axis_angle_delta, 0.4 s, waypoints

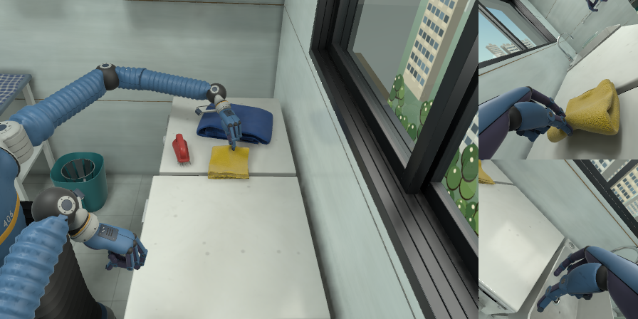R 524 -239 211, 0 0 -100, 100 0 0, 31, tips 16 8 144, 15 74 142, 6 34 79, -9 31 70. L 812 444 60, 20 -38 -91, -42 80 -42, 0, tips 18 -33 144, 21 -53 143, 6 -37 67, -9 -36 58. Camera 749 -801 996, 6 78 -63, 100 -4 4

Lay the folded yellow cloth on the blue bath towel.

right position: 0.0 0.0 0.0; gripper: 3.0; thumb: -0.2 0.0 0.0; middle: 0.0 0.0 0.1; ring: 0.0 0.0 0.0
left position: 0.7 15.5 4.8; rotation: 0.91 0.08 -0.40 0.2; thumb: -0.1 -2.1 -0.3; index: -0.2 2.2 -1.1; middle: 0.0 0.0 -0.1; ring: 0.0 0.0 0.0
